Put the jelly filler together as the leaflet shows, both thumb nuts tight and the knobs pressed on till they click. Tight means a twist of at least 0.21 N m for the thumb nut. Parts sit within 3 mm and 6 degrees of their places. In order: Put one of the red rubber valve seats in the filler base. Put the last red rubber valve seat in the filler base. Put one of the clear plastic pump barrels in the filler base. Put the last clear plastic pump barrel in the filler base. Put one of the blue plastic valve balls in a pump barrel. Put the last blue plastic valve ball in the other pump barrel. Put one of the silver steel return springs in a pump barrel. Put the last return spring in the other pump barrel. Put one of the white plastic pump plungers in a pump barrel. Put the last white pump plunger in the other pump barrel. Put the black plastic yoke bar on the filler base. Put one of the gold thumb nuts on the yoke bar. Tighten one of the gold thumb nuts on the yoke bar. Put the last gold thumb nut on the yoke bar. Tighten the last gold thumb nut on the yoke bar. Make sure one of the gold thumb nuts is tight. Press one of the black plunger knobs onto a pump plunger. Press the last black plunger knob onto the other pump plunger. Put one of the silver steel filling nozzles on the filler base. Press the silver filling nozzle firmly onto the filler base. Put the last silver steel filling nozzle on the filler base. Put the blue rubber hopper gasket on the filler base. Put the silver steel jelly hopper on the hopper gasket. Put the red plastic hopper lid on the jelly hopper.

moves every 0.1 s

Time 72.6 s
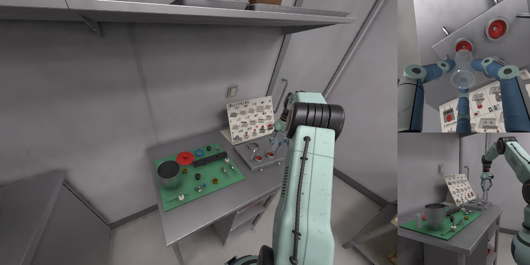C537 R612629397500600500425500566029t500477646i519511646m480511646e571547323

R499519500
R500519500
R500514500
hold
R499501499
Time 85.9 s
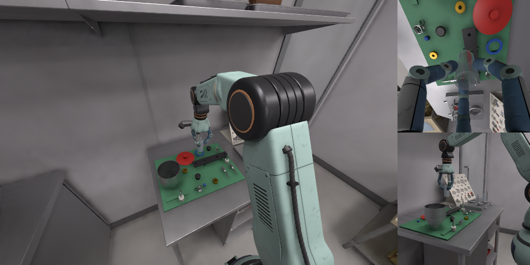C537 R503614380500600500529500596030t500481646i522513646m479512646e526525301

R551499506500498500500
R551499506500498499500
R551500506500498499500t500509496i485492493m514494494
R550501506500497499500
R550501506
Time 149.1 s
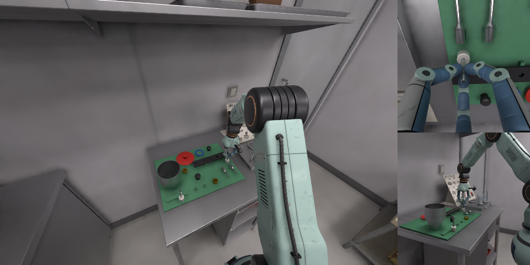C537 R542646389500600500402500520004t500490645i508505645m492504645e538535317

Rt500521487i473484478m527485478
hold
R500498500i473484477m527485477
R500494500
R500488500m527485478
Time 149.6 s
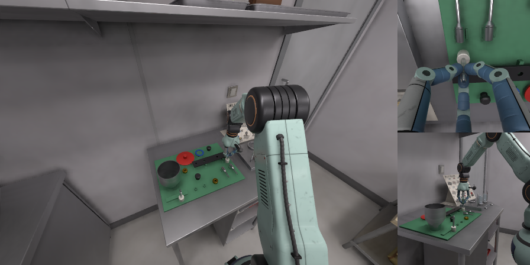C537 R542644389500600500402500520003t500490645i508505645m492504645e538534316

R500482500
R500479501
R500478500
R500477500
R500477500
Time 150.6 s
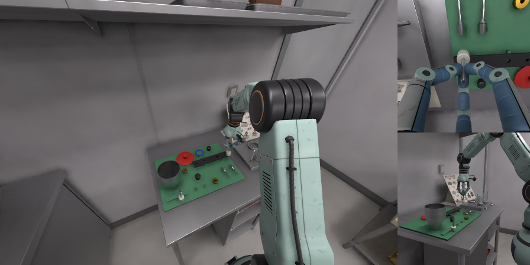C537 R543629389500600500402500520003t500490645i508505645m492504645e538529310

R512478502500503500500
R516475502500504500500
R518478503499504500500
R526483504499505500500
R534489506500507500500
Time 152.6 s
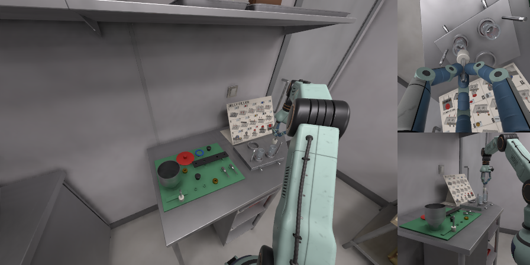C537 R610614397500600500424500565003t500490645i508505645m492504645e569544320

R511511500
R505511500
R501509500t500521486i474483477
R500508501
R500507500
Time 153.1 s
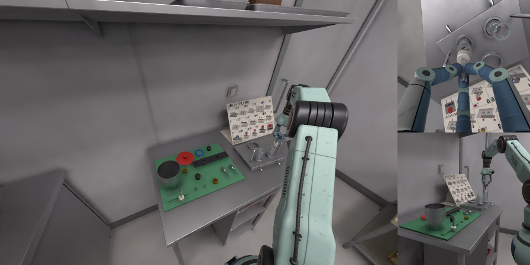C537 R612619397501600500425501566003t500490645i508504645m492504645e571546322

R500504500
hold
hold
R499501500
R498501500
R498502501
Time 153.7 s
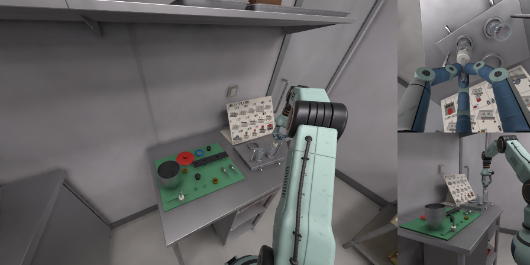C537 R612620397501600500425501566003t500490645i508505645m492504645e570546322

R499503501
R500503500
R500503499
R500503499
R500502500
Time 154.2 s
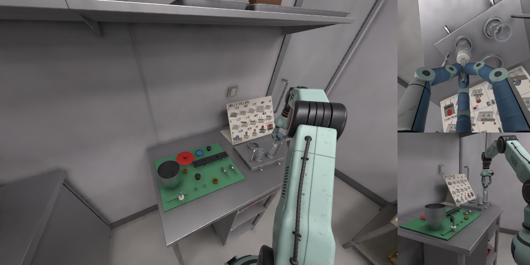C537 R612622397501600500425501566003t500490645i508505645m492504645e570546322

R500502500
R500503500
R499503500t500522486i473483477m527484478
R499502501
R500501501
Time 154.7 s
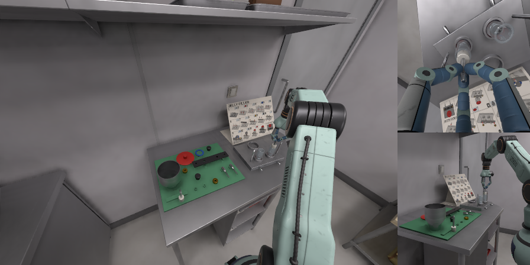C537 R612623397501600500425501566003t500490645i508505645m492504645e570546322

hold
hold
hold
R500502500
R500505499
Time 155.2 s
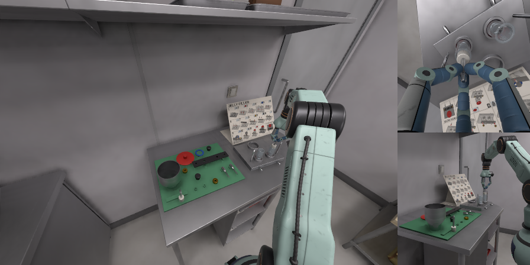C537 R612624397501600500425501566003t500490645i508505645m492504645e570546322

R500507499
R500506500
R500506500
R500506500
R500507500
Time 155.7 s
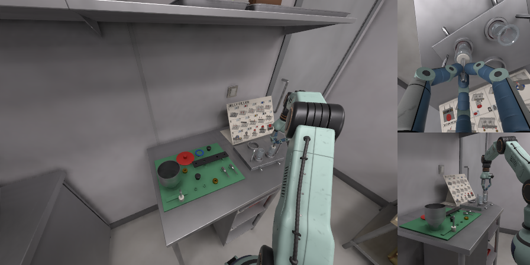C537 R612628397501600500425501566003t500490645i508505645m492504645e571547323

R500506500
R500506500m526484479
R500506500
R500506500
R500504500
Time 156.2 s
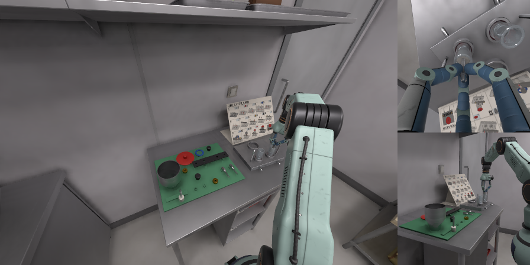C537 R612631397501600500425501566003t500490645i508505645m492504645e571548323

R500504500
R500504499
R500504500
R500503500
hold
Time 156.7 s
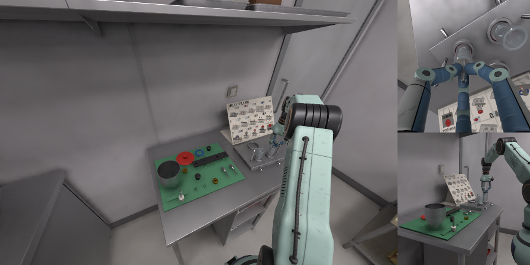C537 R612633397501600500425501566003t500490645i508505645m492504645e571548324

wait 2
Rt500512494i486490491m514492491
Rt500500501i499500500m501500500
Rt500498500i502501500m498501500
Rt500496500i503502500m497502500
Rt500491500i508505500m492505500
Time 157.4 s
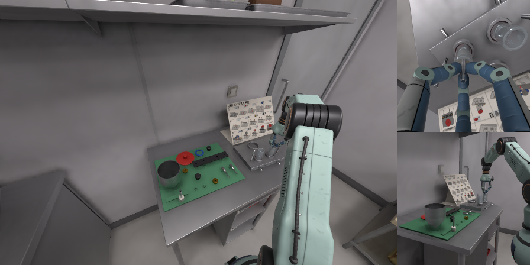C537 R612633397501600500425501566009t500487645i510506646m490506646e571548324

Rt500489500i510506500m490506500
Rt500494501i507504501m493505501
Rm496502501
hold
hold
hold
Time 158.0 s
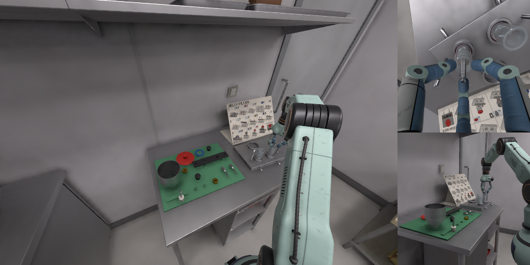C537 R612633397501600500425501566028t500479646i519511647m481511646e571548324

R500492500
R500484500
R500480500
R501481500
R501481500
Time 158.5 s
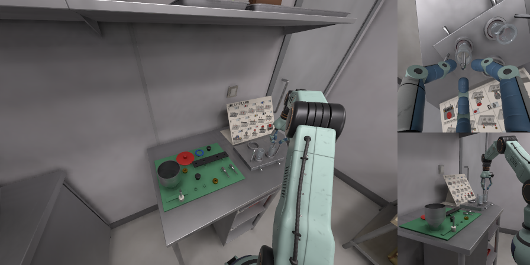C537 R612624397501600500425501566028t500479646i519511647m481511646e571546322

R500482499
R500489499
hold
hold
hold
hold
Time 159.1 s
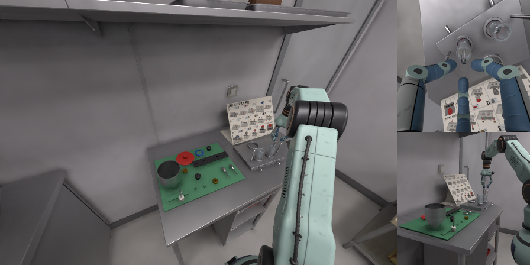C537 R612620397501600500425501566028t500479646i519511647m481511646e570545321

R482500492500501500500
R465500483500502500500
R458499478500503500500
R459499477
R460500477500502501500
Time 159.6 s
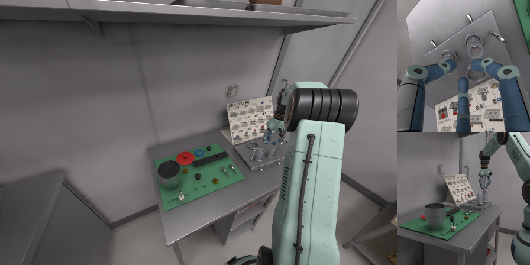C537 R596620389501600500427501568028t500479646i519511647m481511646e560534313

R460500478500503501500
R459500478499503500500
R460500479499502500500
R461500479500502501500
R461500478500503501500
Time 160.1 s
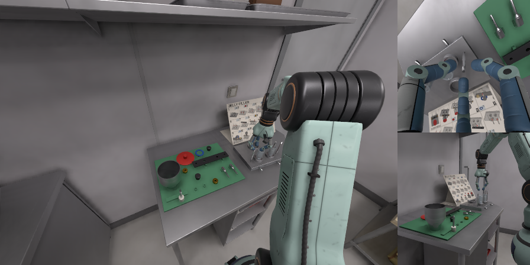C537 R574621377501600500430500572028t500479646i519511647m481511646e548523301

R460500478499503501500
R459499478499502500500
R460499479500502500500
R459500478500503501500
R460500478499503501500
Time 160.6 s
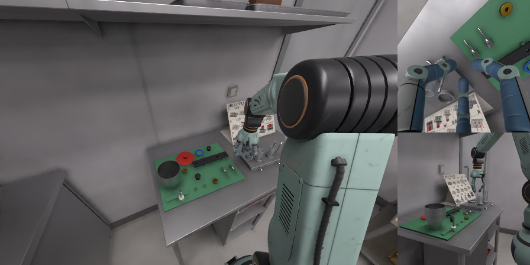C537 R551620365501600501434500575028t500479646i519511647m481511646e539517288

R460500479499502501500
R461501479499502501500
R460501479500503501500
R461501480500503501500
R462502481499502501500
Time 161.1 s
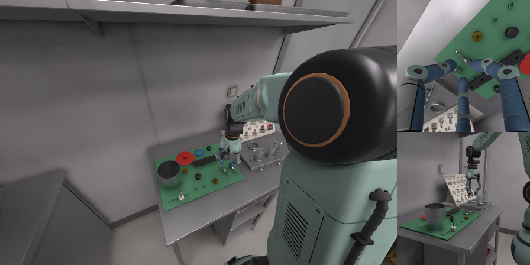C537 R530621354501600501438500579028t500479646i519511647m481511646e535514279

R461503482499502501500
R461503483500503500500
R462503483500503500500
R461504483499503501500
R461504483
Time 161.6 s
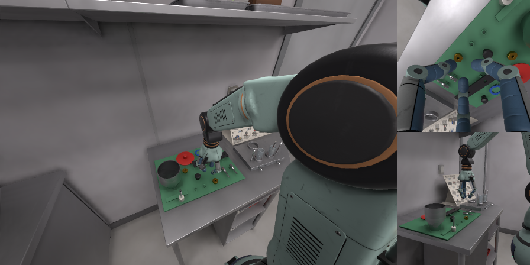C537 R508623344501600500442501582028t500479646i519511647m481511646e533514275

R461504482500502501500
R461504482500503501500
R461504482500503501500
R461503483499503501500
R463504484499502501500
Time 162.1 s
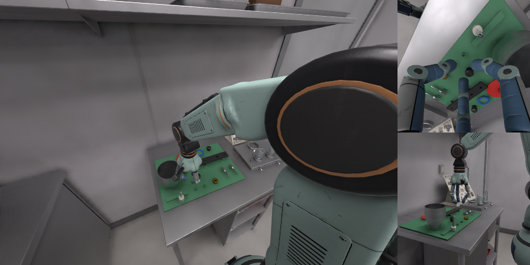C537 R487625334501600500446501584028t500479646i519511647m481511646e529514276

R474508489500501501500
R487512495
R494514498
R495514498
R495514498
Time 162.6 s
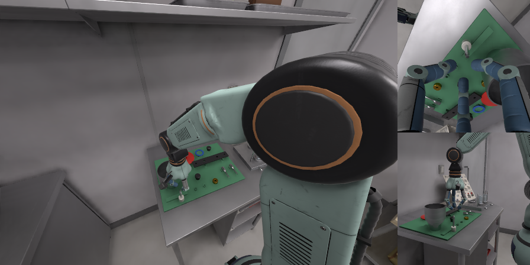C537 R479631331501600500447500585028t500479646i519511647m481511646e525516279

R495513498
R497509499
hold
hold
hold
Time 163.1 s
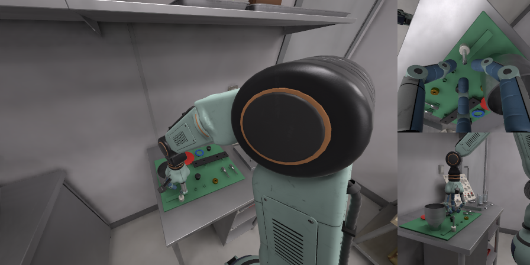C537 R477635331500600500447500585028t500479646i519511647m481511646e523517281

R500504500
R499509500
R500511500
R500511500
R500510500
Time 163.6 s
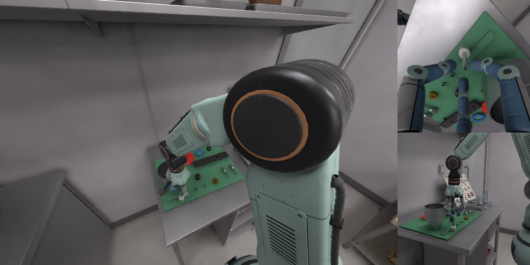C537 R477639331500600500447500585028t500479646i519511647m481511646e521518283

R499510501
R500510501
R500510500
R500510500
R500509500
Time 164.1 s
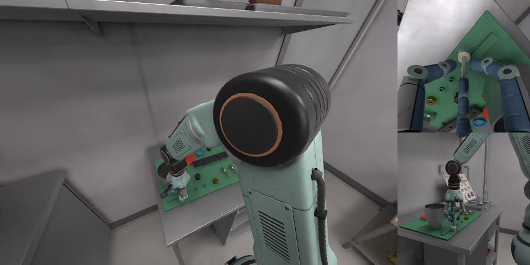C537 R477645331500600500447500585028t500479646i519511647m481511646e518520286

R500506500
hold
hold
hold
Rt500505500i496498500m504498500
hold
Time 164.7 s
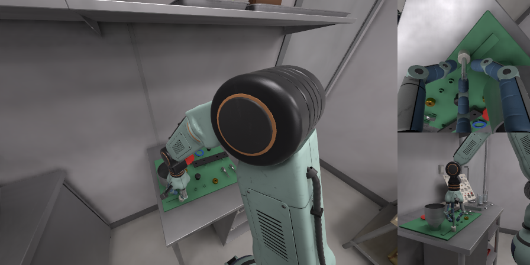C537 R477646331500600500447500585024t500481646i518510647m482510647e518520287

Rt500505500i496498500m504498500
Rt500505500i496497500m504498500
Rt500505500i496497500m504498500
Rt500505500i496497500m504498500
Rt500504500i495498500m505498500
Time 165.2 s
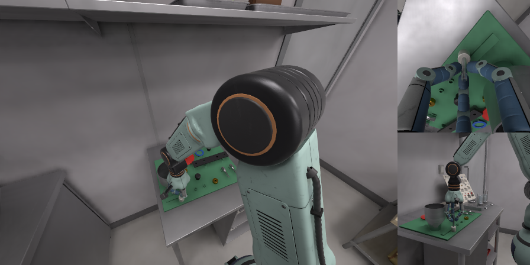C537 R477646331500600500447500585010t500488647i512506647m488507647e518520287

Ri496498500m505498500
Rt500506497i492496496m508496496
Rt500512493i485491490m514491490
Rt500513492i483490488m516490488
Rt500511494i485492490m514492491
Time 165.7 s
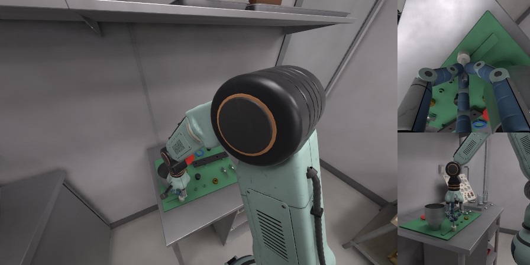C537 R477646331500600500447500585004t500491645i509505646m491505646e518520287

hold
Rt500512494i484491490m515492491
Ri484491489m515491490
R500498500
R500494500
R500488500t500511494i485492490m515492491
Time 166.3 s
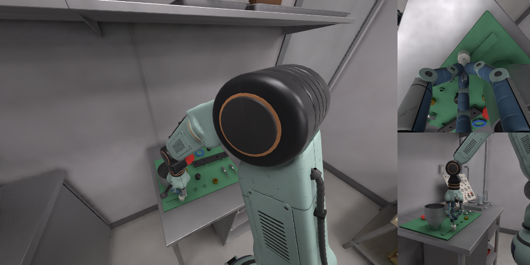C537 R477644331500600500447500585004t500491646i509505646m490505646e518520286

R500482500
R500478500
R499477500
R499482500
hold
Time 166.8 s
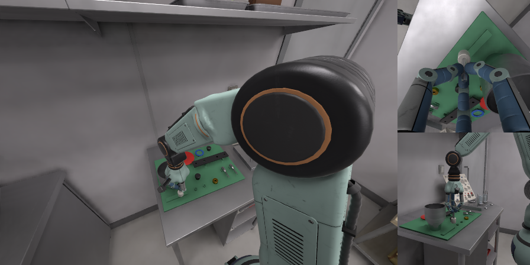C537 R477634331500600500447500585004t500491646i509505646m491505646e523517281

hold
Ri486492491m514492491
hold
R508494503500501500500
R520485509500503500500
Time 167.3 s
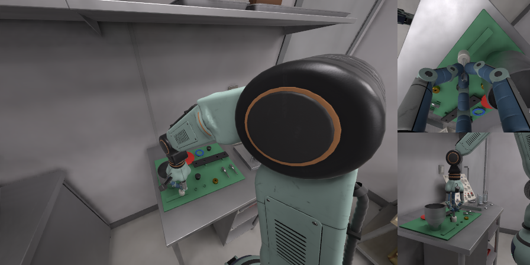C537 R479632332500600500448500585004t500491646i509505646m491505646e524517280

R530480513500505500500
R533479514500505500500
R535482516500505500500i485492490m515492491
R538486520500507499500t500512493i483491489m516491490
R542489522500508499500
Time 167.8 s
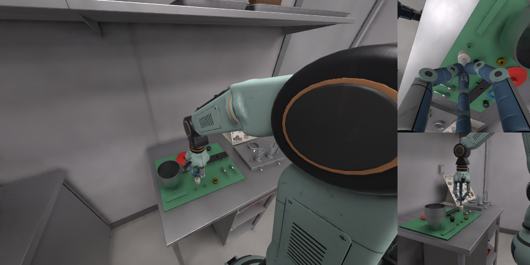C537 R499622341499600500458500591004t500491646i509505646m491505646e531514275

R543492523500508499500
R543493523500508499500m516491489
R542493524500508499500
R542492524500508499500
R543492524500508499500
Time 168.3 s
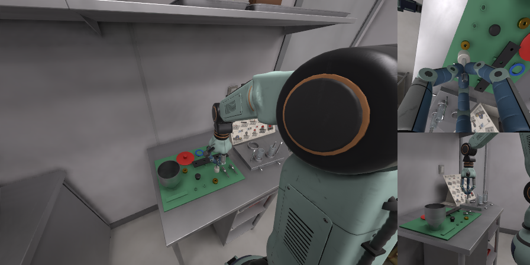C537 R522618353499600499472500596004t500491645i509505646m491505646e534514277

R542492523501508499500t500513493i482490488m517491489
R542493524501508499500
R543493524500508499500
R543492524500508499500
R543492524500508499500
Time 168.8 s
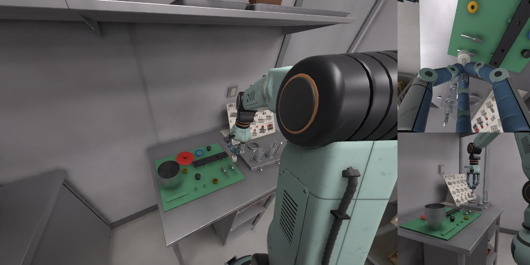C537 R545614366499600500487500599004t500491645i509505646m491505646e538516285

R543493523500508499500
R543493523500508499500
R542493524501508499500
R538495521501508499500
R532498517500507499500
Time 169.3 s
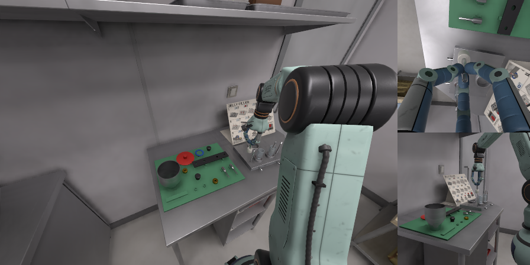C537 R568610378499600500502500600004t500491645i509505646m491505646e545521297

R527500514500505499500
R526500514501505499500
R527500514501505500500
R527501514500505500500
R527501514500505499500
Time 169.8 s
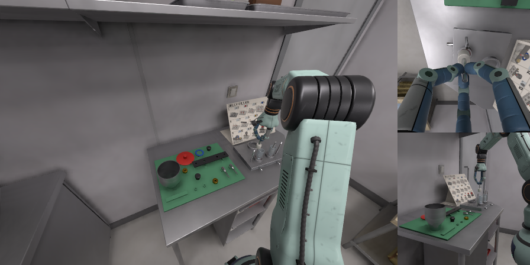C537 R582611385500600499511501599004t500491645i509505646m491505646e552527306

R527501514500505499500
R521502511500504500500
R511507506
R504510503
R502511501501500499500
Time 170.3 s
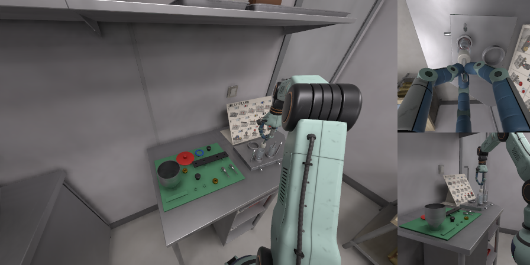C537 R590614389500600499516501599004t500491645i509505646m491505646e557532312

R501511500
R500510501
R500509501
R500509500
R500507500
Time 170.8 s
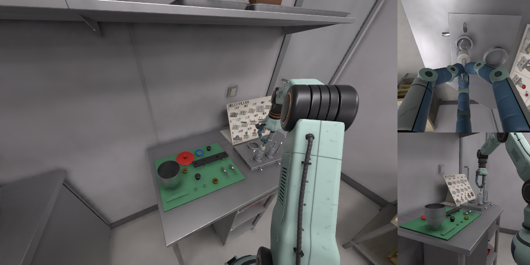C537 R590619389500600500516500599004t500491645i509505646m491505646e557533313

hold
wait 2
R500500500
R501501500
R501502499
R500503499
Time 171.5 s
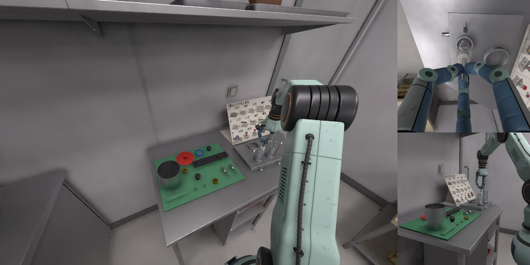C537 R591620389500600500516500599004t500491645i509505646m491505646e558533313

R500503500
R500503501
R500503500
hold
R500502499
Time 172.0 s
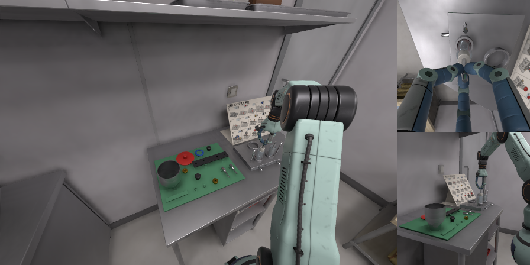C537 R591622389500600500516500599004t500491645i509505646m491505646e558533313

R500503500
R500503500
R500503500
hold
hold
Rt500512493i482491488m516491490
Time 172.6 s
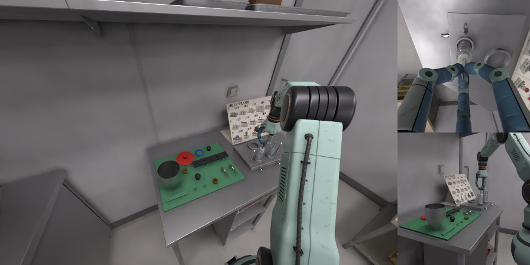C537 R591623389500600500516500599004t500491645i509505646m491505646e558533313

hold
hold
R500503500
R500507500
R500509500
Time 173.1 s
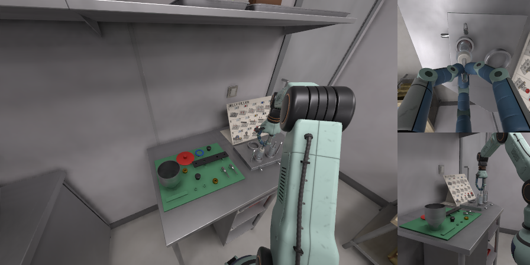C537 R591625389500600500516500599004t500491645i509505646m491505646e558534314

R500509500
R500509500
R500509500
R500508500
R500508500
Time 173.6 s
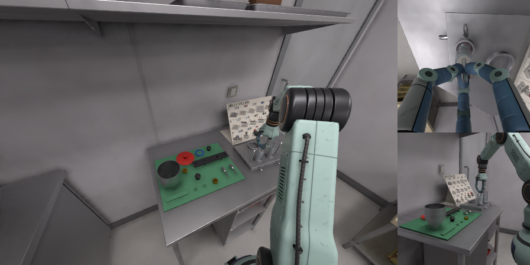C537 R591630389500600500516500599004t500491645i509505646m491505646e558535315

R500507500
R500505501
R500504500
R500504500
hold
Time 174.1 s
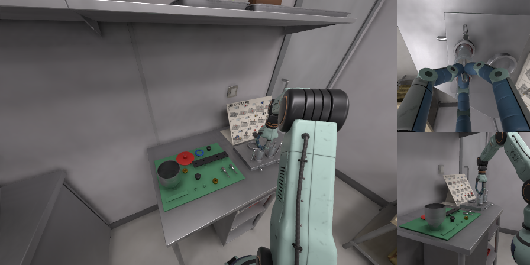C537 R591632390500600500516500599004t500492645i509505646m490505646e559536316

Rm517492489
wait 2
Rt500507496i489495494m510495494
Rt500501500i499499500m501499500
Rt500498500i502501500m498501500
Rt500496500i503502500m497502500
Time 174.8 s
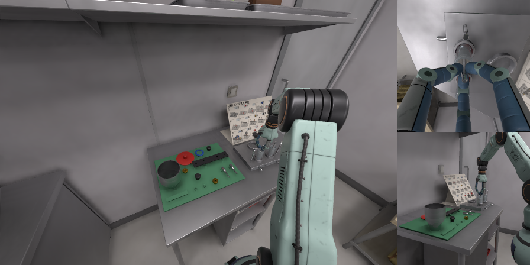C537 R591632390500600500516500599007t500490646i511506646m489506646e559536316

Rt500490500i508505500m492505500
Rt500487500i509506500m490506500
Rt500491501i507504501m494504501
Rt500496501
hold
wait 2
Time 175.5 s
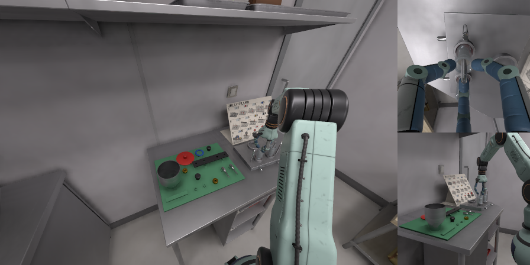C537 R591633390500600500516500599029t500478647i519511647m481511647e559536316

R500495500
R500490499
R500488499
R500488500
R500484501
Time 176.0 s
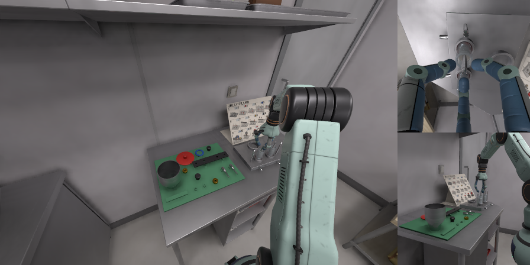C537 R591627389500600500516500599028t500478647i519511647m481511647e558535315

R500479501
R500477500
R500479499
R500487500
hold
